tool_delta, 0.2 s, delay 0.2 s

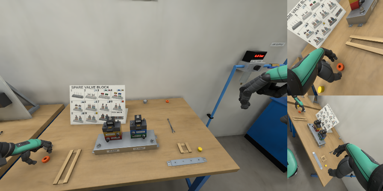R 298 156 192, 1 100 -1, -60 1 80, 54, tips 15 13 124, 24 81 125, 6 81 125, -10 40 66, -21 39 60. L -536 554 288, 2 100 0, -42 1 -91, 48, tips 15 -15 124, 23 -78 126, 6 -78 125, -10 -40 66, -21 -39 60. Base. Camera 601, 0 52 85, 100 -1 0

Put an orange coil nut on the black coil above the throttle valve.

R500500500500500500501t500500500r500500499l500500500 L500500530500500500487t500497500i500503499m500502501r500500500l500500499 B500500500
